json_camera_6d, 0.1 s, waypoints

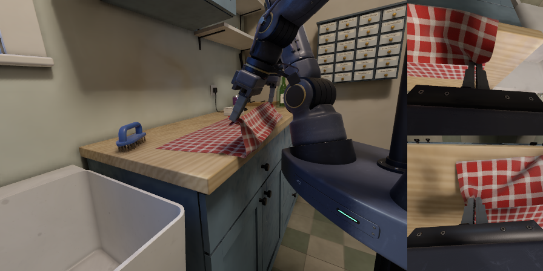R 359 -190 991, -6 95 30, -49 24 -84, 2. L 86 -52 513, -35 83 44, -49 24 -84, 3. Camera 1095, -8 -97 -23
{"right": {"position": [0.359, -0.190, 0.991], "rotation": [0.871, 0.200, -0.448, -0.487, 0.238, -0.841], "gripper": 0.002}, "left": {"position": [0.086, -0.052, 0.513], "rotation": [0.799, 0.505, -0.326, -0.492, 0.238, -0.838], "gripper": 0.003}}

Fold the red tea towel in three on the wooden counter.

{"right": {"position": [0.325, -0.151, 1.024], "rotation": [0.870, 0.085, -0.485, -0.491, 0.234, -0.839], "gripper": 0.005}, "left": {"position": [0.052, -0.013, 0.545], "rotation": [0.815, 0.473, -0.336, -0.485, 0.238, -0.842], "gripper": 0.005}}
